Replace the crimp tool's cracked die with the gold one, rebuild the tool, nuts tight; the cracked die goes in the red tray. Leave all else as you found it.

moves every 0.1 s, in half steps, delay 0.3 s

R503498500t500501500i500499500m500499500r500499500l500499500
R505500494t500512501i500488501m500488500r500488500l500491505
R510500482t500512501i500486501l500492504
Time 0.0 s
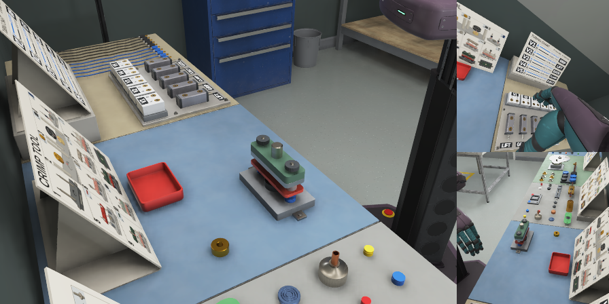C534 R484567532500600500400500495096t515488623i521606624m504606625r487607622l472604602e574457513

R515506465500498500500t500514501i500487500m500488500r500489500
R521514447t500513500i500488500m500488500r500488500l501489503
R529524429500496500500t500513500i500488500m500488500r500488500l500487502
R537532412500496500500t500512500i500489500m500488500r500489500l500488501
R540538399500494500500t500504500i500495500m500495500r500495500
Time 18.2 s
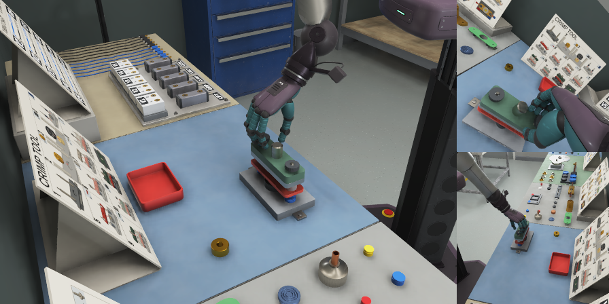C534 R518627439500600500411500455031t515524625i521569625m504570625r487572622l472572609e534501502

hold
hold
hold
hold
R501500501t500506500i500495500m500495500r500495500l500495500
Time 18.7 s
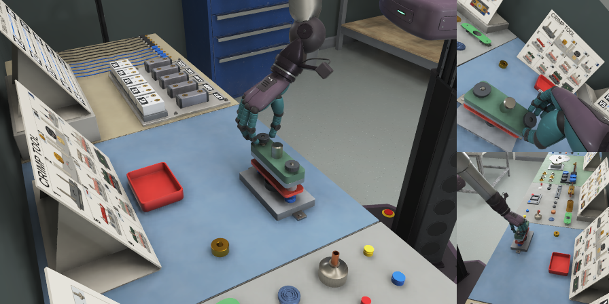C534 R513627446500600500411500455031t515523625i521570625m504570625r488570621l472572609e535500508

R503502500
Rt500506500i500495500m500495500r500495500l500495500
Rt501500500i500501500m500495500r500495500l500495500
R501500501t501504499i500498500m500499500r500495500l500495500
Rt501510497i499495498m500499499
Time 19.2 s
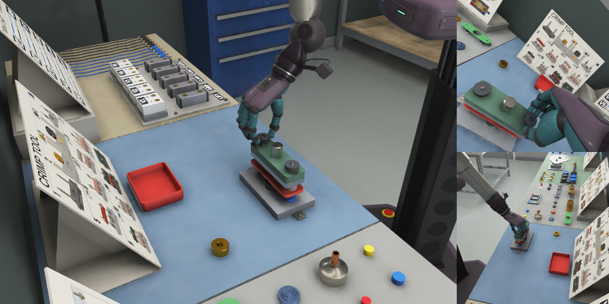C534 R514627446500600500411500455024t514527625i521567626m504565625r488565621l472567609e534501508

Rt501513497i499493498
R501498501500494500500t500511497m500498499
R500498500500462500500
R500498500500428500500
R500496503500418500500
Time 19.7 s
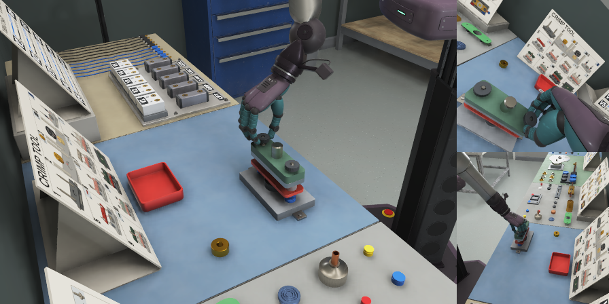C534 R514627446500600500411500454022t515529624i521567625m504565625r488560621l472562609e534501508

R502494504500426500500t502513497i500494499m501497499
R501488501500440500500t502514496i500493498
R501482501499450499500t502515496i500492498
R501470501i500491498
R497458503497488500500m500496499
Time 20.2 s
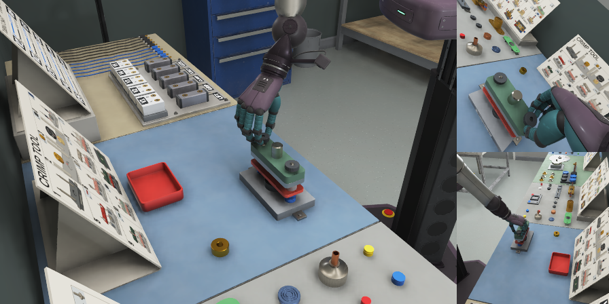C534 R513627446500600500442500418022t514528624i521566625m504565625r488560621l472562609e536501517

R481458507499506501500t501512497i500492498m500497499
R460468512500516500500t501509498i499493498
R430500521500528500500
R406530526500536500500
R394560531500542500500
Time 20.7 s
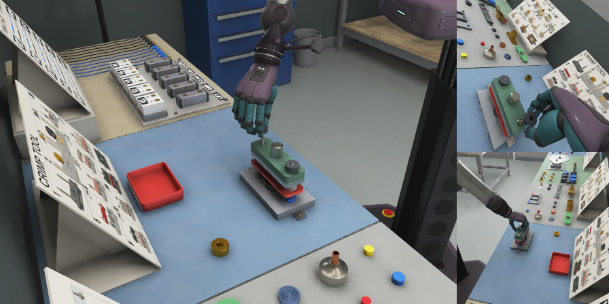C534 R511620447500600500451500413022t514529624i522566626m504565625r488560621l472562609e538496521

R390574530500544500500t501511497
R395584529500544500500t501512497i500492498
R402590528501544501500t502514497i500491498m500496499e467588465
R418590525500540503500t502514496e471590466
R433588520500536503500m500496498e477586466
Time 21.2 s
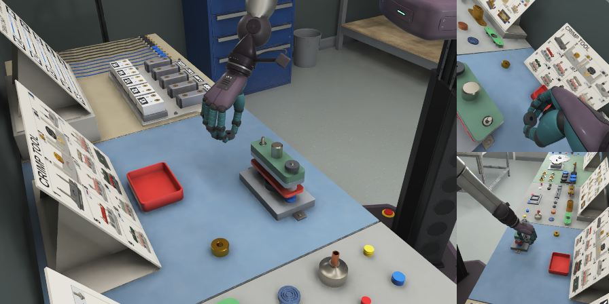C534 R492629451501600500430500428022t514529624i521566626m504565625r488560621l472562609e535503517

R454580515500530503500t501513496i499490497e483576465
R471568509501526501500e487566467
R486552506501518501500e492552482
R496538504e495538488
R500522503499504501500
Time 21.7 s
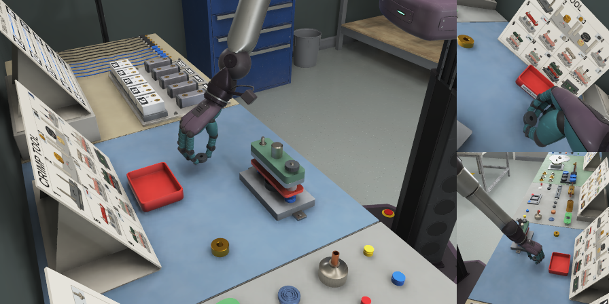C534 R476648456501600500414500449022t515529624i521566626m504565625r488560621l472562609e529520510

Rt500509498i500493498m500497499
hold
Rt500510497
hold
hold
